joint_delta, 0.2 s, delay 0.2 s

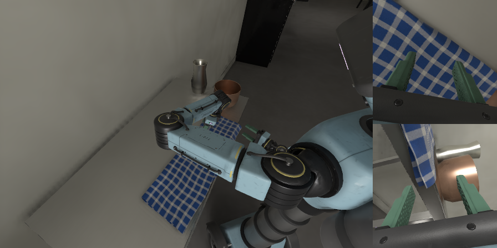R joints 17 29 -72 95 -82 -42 24, 432 -34 4, 91 42 0, 0 0 100, 62. L joints 80 42 -95 106 62 -86 -50, 472 219 90, 24 20 -95, 87 -47 12, 55. Torso joints 392. Camera -74 482 743, 65 -20 -73, -30 -96 -1

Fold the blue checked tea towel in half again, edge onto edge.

R507489501482497505508500 L513356476338470516370507 T502
